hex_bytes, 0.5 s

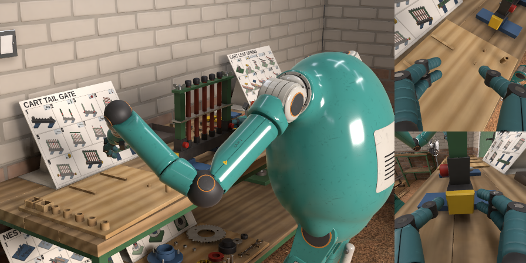R 131 617 2123, -58 13 -80, -81 0 59, 52, tips 0 -35 145, 12 34 146, -12 34 146. L -208 522 1601, -1 68 73, 100 2 -1, 60, tips 0 39 145, 12 -38 146, -12 -38 146. Base. Camera 1523, 0 28 96, 100 1 0

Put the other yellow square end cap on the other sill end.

8057FF7B38008008007DF8007C9800800831800800824800800800800800800800866800800800800800800800800800800800800
